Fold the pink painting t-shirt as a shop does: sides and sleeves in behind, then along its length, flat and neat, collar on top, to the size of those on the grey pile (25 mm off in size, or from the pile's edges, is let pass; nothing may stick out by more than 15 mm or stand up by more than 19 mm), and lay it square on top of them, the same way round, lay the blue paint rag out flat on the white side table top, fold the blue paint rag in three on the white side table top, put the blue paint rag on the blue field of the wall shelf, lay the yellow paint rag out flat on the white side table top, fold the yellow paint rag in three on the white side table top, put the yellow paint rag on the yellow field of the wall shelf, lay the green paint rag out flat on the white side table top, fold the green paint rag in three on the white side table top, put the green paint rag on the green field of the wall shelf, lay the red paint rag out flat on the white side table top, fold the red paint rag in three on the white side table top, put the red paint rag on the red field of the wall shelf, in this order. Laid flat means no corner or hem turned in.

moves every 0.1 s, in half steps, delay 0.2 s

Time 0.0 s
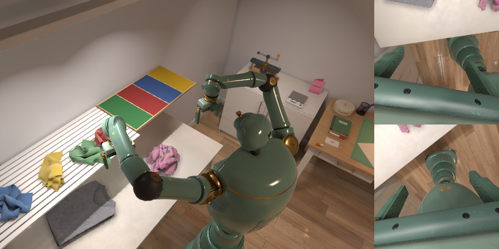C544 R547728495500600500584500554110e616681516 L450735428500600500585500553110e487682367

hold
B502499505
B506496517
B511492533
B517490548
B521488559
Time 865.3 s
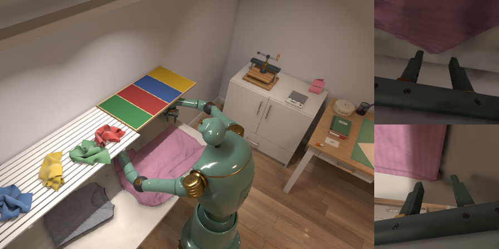C544 R501869631503600500404503530048e570810611 L403872550463574556419504441046e465829460

R499504503496536498500 L500506500
R501510502498534497500 L500506500502500499500
R500524500499526498500 L500506500
R500534500500514500500 L500506500
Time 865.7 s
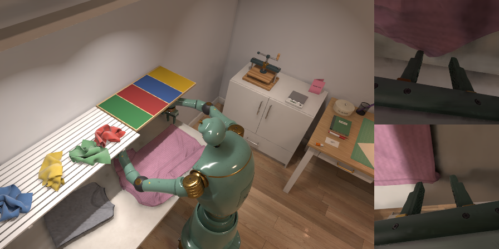C544 R501870632505600496416506554046e567809609 L403874550463574556419504441046e465829461

R500534500500506500500 L500506500
R500528500500502500492 L500506500500500500492
R502518496 L503504501
R507506496500498500492e510496508 L507500503500500500486
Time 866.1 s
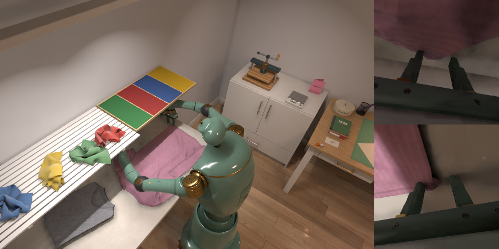C544 R501878632505600495422507562039e565813607 L403876551463574556420505441044e466830461

R510502494 L509498504
R510500494500500500492 L508500505500500500490
R510500494 L508500505500500500490
R508500495500500500490 L509500506500500500494
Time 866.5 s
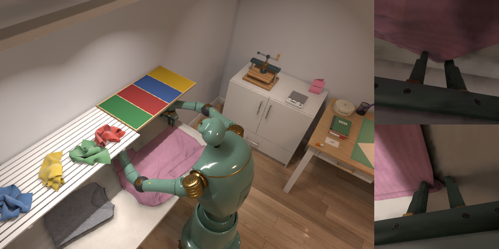C544 R502878631505600496422507562023e567812609 L404876551463574556420505441020e466831461

R507502496500500500490 L509500506
R507502496500500500494 L508500505498500501493
R508502495500500500494 L508500505498500501493
R507504496 L508500505500500500495
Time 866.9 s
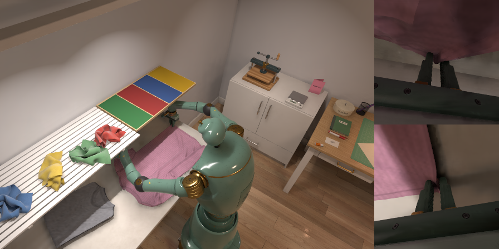C544 R504878630505600496422507562005e569812610 L406876553463574556420504441005e466831462

R502500499 L506496501
R497496502 L505490497
R493492504 L505484497
R493488504500500500495 L505482497
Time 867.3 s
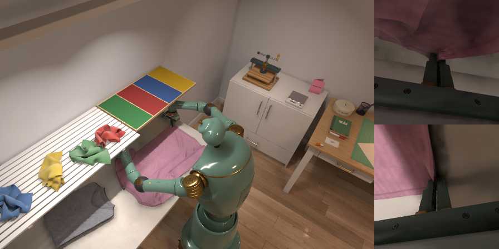C544 R504878629505600496422507562004e570812611 L407876553463574556420504441003e466831461

R493488504 L505484497
R493490504 L503486498
R495494503
L502496499
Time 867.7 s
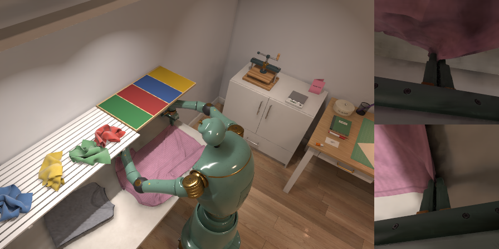C544 R503876630505600495422507562002e568812610 L408872553463574556419504441003e465831459

hold
R502498499
hold
R500498500501500502500
R493498504508500509500
